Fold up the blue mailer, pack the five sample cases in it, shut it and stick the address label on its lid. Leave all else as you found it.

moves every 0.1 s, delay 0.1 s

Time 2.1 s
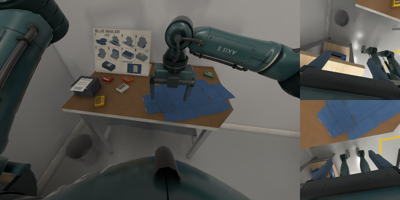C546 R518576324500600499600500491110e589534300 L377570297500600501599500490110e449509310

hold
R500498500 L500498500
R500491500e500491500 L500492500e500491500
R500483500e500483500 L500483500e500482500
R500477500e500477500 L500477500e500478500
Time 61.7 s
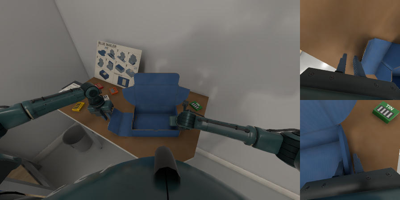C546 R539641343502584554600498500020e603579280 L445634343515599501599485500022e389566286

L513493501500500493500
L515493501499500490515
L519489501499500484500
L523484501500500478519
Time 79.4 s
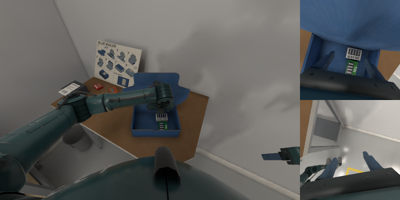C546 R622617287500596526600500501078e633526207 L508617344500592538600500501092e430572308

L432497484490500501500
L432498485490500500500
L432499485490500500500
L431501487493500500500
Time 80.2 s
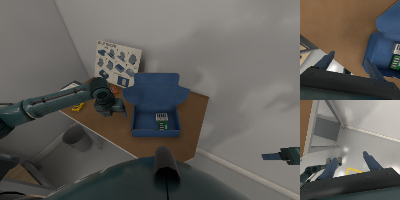C546 R622617287500596526600500501078e633527207 L455617334502598518600500491092e387564284

L487501498499531501500e486486489
L490501498500533501500
L491501497500534500500
L491501498499534500500
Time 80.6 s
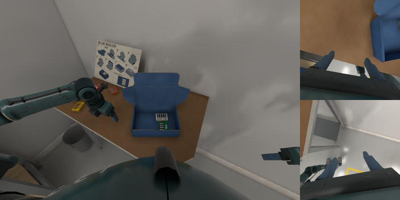C546 R622617286500596526600500501078e633527207 L449618333509598515585501447092e382559279

L491501498499534500500
L492501498500534500500
L491501497500534500500
L491500497499534500500
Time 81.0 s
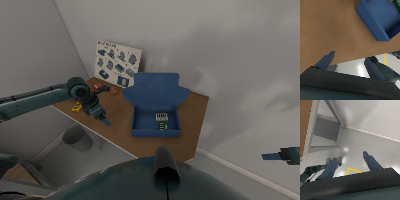C546 R622617286500596526600500501078e633527207 L445618332515598509549501413092e380557277

L491500498499534500500
L492501498500534500500
L492501497500532500500
L495501498500520500500
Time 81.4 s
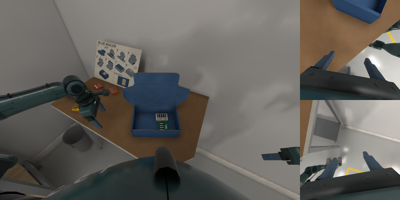C546 R622617286500596526600500501078e633527207 L442619330517599500500500400092e379556276

L498502499
L500503500
hold
hold
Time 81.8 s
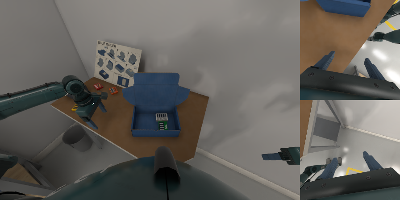C546 R622617287500596526600500501078e633527207 L441619330517599498489500401092e379556276

hold
B501501500
B503504500
B506509500
B509515500
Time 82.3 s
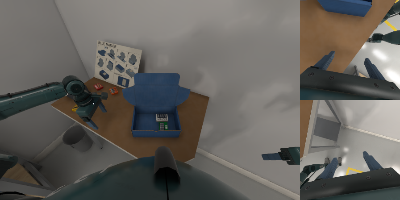C546 R622617287500596526600500501078e634527207 L441619330517599499489500401092e380556276

B512519500
B514523500
B517527501
B519531501
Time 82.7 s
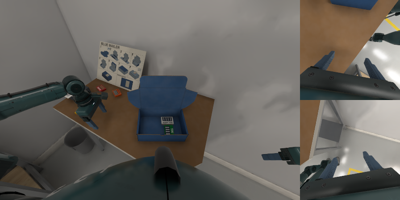C546 R622617287500596526600500501078e633527208 L441619330517599499489501401092e379556276

B521533500
B522535500
B523536500
B523537500
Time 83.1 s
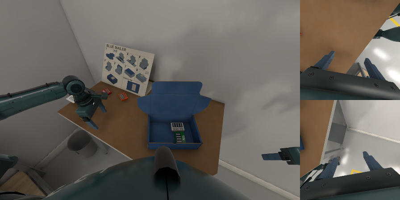C546 R622617287500596526600500501078e635527206 L441619330517599499489500401092e381556275

B523537500
B522537501
B522535501
B521533500
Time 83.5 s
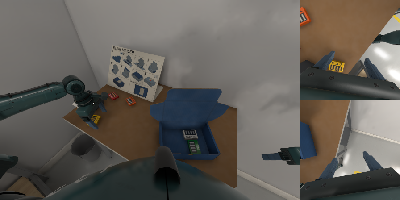C546 R622617286500596526600500501078e633527207 L441619330517599498489500401092e380556276

B519530500
B516527500
B514524500
B512520500
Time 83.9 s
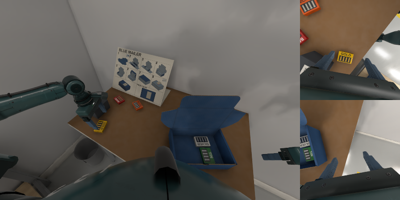C546 R622617286500596526600500501078e633527207 L441619330517599498489500401092e380556276

B510515501
B507510501
hold
hold
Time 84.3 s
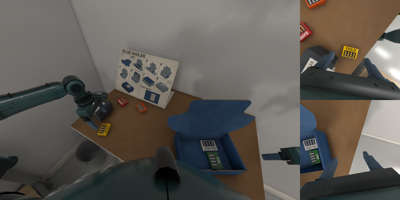C546 R622617286500597526600500501078e633526207 L441619330517598498489500401092e380556276

hold
hold
hold
hold
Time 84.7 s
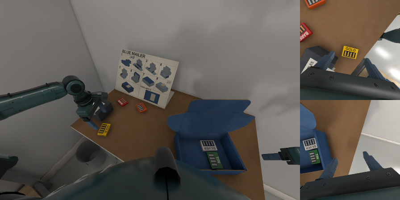C546 R622617286500596526600500501078e633527207 L441619330517599498489500401092e379556276

hold
L500503500
L497521498500501500500
L495541496
L496547497499501500500
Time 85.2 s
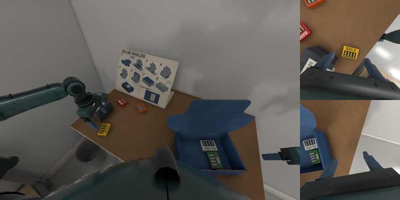C546 R622617287500596526600500501078e633527207 L440625330517599498488500401092e380559276

L497543499500501500468
L499529500
L499516499
L500505500
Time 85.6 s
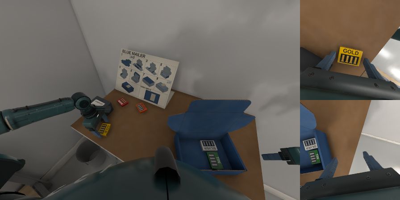C546 R622617286500596526600500501078e633527207 L439641329517598498487500401076e382564276

hold
hold
hold
hold
L501474500
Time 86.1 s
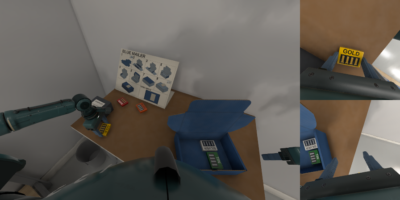C546 R622617286500596526600500501078e633527207 L439642329517598498487500401069e382564276

L502448499
L507438497
L515446492500497500500
L522466489500486500500
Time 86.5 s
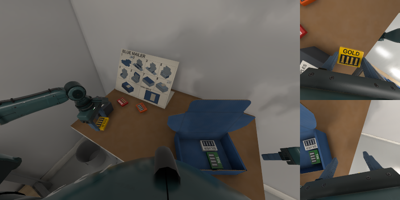C546 R622617287500596526600500501078e633527207 L442619327517599499489501401069e379557275

L529486486500475500500e503499506
L538498481500468500500e508506511
L545500477500466499500
L548502475500466499500
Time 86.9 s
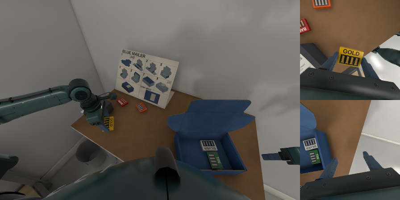C546 R622617287500596526600500501078e633527207 L458616319516599506531500405069e382559279

L548502475500466500500
L548501474500466500500
L548501473500466500500
L548501474500465500500
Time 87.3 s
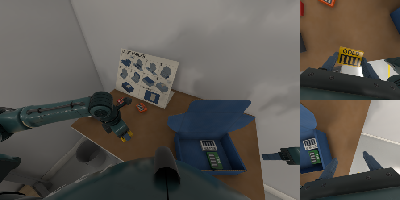C546 R622617286500596526600500501078e633527207 L481616307511599513577500437069e397571291

L548502474500465500500e559529524
L548501473500466499500e563517525
L547501474501467499500e565504525
L546501478501469500500e564494524
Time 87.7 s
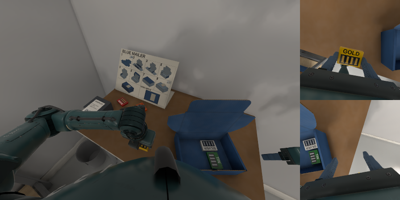C546 R622617286500597526600500501078e633527207 L499617297504598517597500476069e424579302

L547500482500475499500e563486520
L554500488499485499500e563474519
L562500493e566472512
L567500497e566482500
